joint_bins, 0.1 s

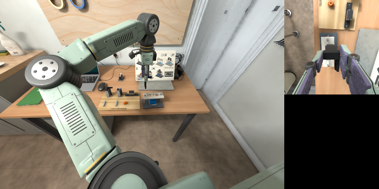R joints -31 114 74 96 65 102 -148, 667 -184 240, 1 0 -100, 97 -22 1, 33. Torso joints 562. Base. Camera 233 -25 554, 67 -21 -71, -30 -95 0

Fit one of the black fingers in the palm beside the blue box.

129 125 131 134 131 123 124 50 129 128 128 128
